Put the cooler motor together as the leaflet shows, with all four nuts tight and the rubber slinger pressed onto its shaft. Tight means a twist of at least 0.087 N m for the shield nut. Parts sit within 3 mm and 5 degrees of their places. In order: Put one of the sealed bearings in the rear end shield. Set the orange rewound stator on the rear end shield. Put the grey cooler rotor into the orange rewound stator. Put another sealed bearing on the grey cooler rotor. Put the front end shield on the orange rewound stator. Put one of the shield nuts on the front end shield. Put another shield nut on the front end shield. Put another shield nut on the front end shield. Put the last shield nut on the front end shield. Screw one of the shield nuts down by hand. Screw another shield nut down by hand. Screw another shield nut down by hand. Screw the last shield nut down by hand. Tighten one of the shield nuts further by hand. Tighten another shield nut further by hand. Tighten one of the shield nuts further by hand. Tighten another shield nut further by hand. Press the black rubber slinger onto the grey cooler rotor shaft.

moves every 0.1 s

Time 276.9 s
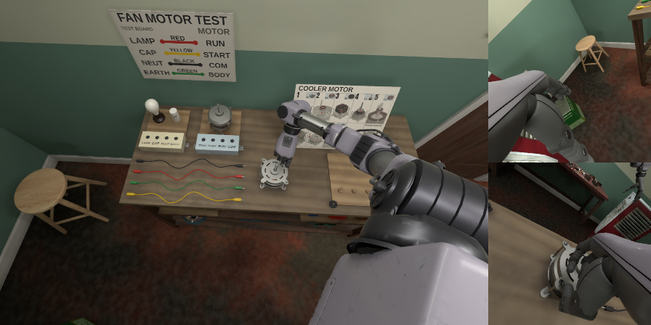C565 R546714356500600500469500405008t516530608i522563610m505544574r489540566l473538559e585629319 L424688164500600500591500458096t515512623i526395624m505394625r484394622l460398603e495607097 E443565

R501512499
R500510499
R500507500
R500505500t500501500i500498500
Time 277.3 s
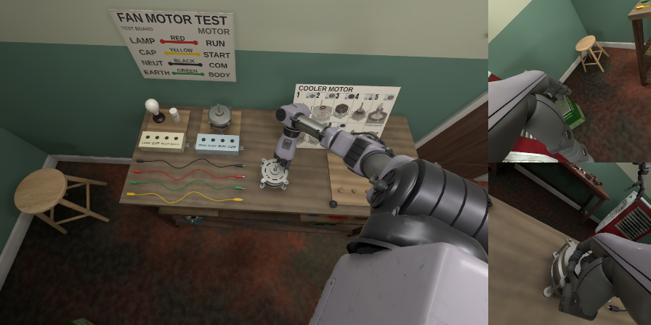C565 R546718356500600500469500405008t516530608i522563610m505544574r489540566l473538559e582632318 L424688164500600500591500458096t515512623i526395624m505394625r484394622l460398603e495607097 E443565

Rt500505500i500495500
hold
Ri500495500
Rt500502500i500495500
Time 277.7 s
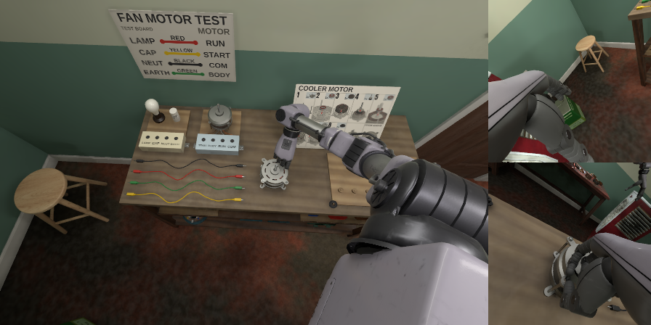C565 R546719356501600500469500405001t516534608i522557610m505544574r489540566l473538559e581632318 L424688164500600500591500458096t515512623i526395624m505394625r484394622l460398603e495607097 E443565

Rt500502500i500495500
Rt500498500i500495500
Rt500501499i500498498
R500500501501504500500t501503498i500497497m500500498r500500498l500500499
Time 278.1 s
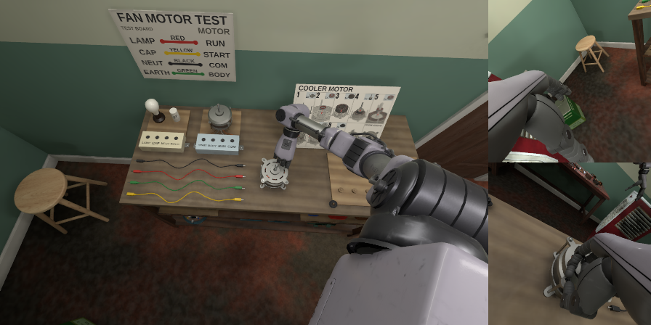C565 R546719356501600500469500405000t516534608i521554610m505544574r489540566l473538559e582632318 L424688164500600500591500458096t515512623i526395624m505394625r484394622l460398603e495607098 E443565

R500500502501524500500m500500497r500500497l500500498
R501500503500546500500t500505499i499495498m500500497l500500497
R502500503500556500500t500505499m500500497r500500497
R502500502500558500500i499493497m500500497r500500497l500500498
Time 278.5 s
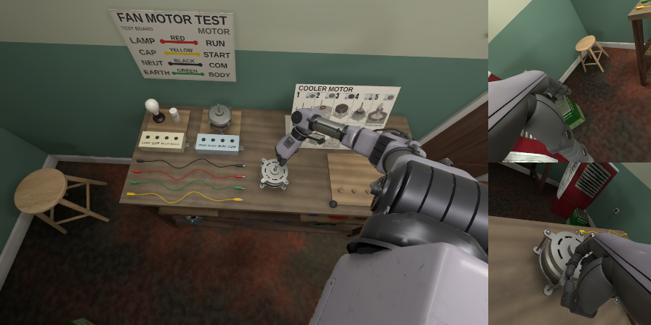C565 R546718357502600500424501435000t516536608i522555610m505544571r489540563l473538556e596625318 L424688164500600500591500458096t515512623i526395624m505394625r484394622l460398603e495607097 E443565

R502501502500555501500t501505498m500500497l500501498
R502501501500553501500t501506497i499492495m500500497r500501497
R502501501501545501500t501507497i499491495m500500497l500501498
R502502500501537501500m500500497r500501498l500501498
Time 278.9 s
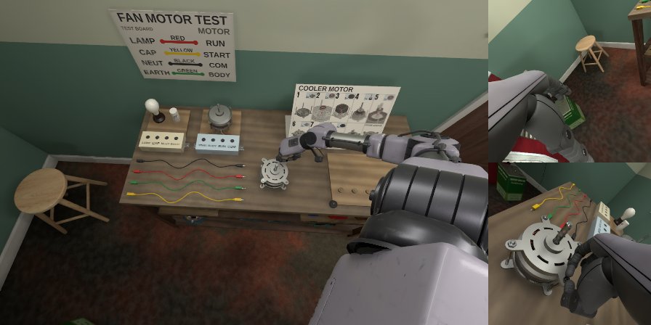C565 R546718357501600499401501511000t516536608i522555610m505544566r488541559l473539554e611617312 L424688164500600500591500458096t515512623i526395624m505394625r484394622l460398603e495607097 E443565

R502501500501534501500t501508497m500500497r500501498l500501498
R502501500500532501500
R502502500500531501500i499491495m500501498r500501498l500501498
R501502500501531500500
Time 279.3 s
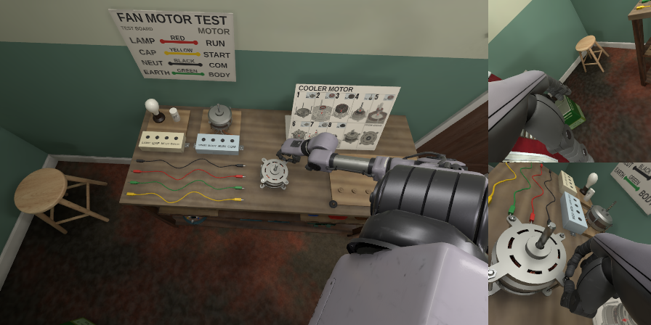C565 R547718358500600498416501555000t516535608i522555610m505544563r488542556l472540551e614622300 L424688164500600500591500458096t515512623i526395624m505394625r484394622l460398603e495607097 E443565

R501502499501531500500
R501502499501533500500
R501502499501539500500
R501502499501546500500
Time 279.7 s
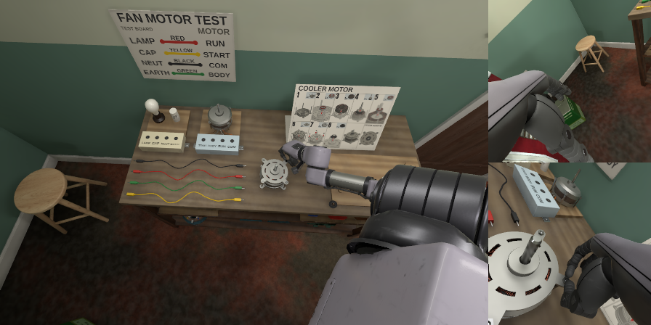C565 R547718357500600499447501585000t515535608i521554610m505545563r488543556l472540551e612629289 L424688164500600500591500458096t515512623i526395624m505394625r484394622l460398603e495607097 E443565

R501502498501552500500
R501502498500557500500
R500502498500559500500
R500502498500561500500
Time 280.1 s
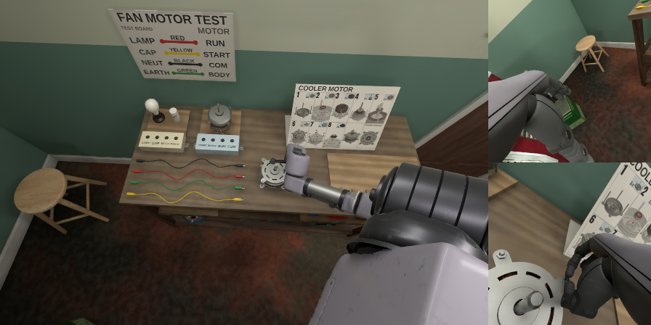C565 R548718357499600499535501594000t515535608i521554610m505545563r488543556l472540551e599641281 L424688164500600500591500458096t515512623i526395624m505394625r484394622l460398603e495607098 E443565

R499502498500560499500
R499502498500560499500
R498502499500560499500
R498502499499560499500
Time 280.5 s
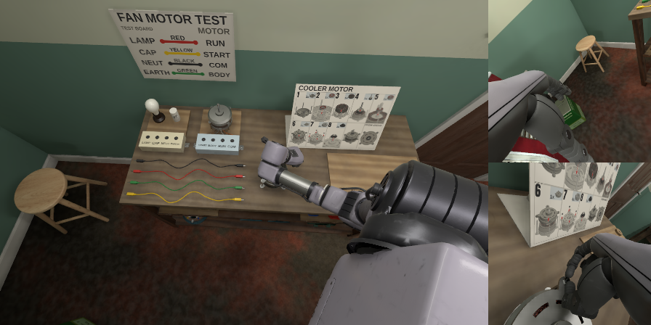C565 R548719356498600501594501533000t514535608i521554610m505545563r488543556l472540551e579648286 L424688164500600500591500458096t515512623i526395624m505394625r484394622l460398603e495607098 E443565

R498500499499544499500t502504498i500496498
R498498500499521499500t501500500i500499500
R500498501500491499500t500499500i500501500
R501499502500462499500t500498500
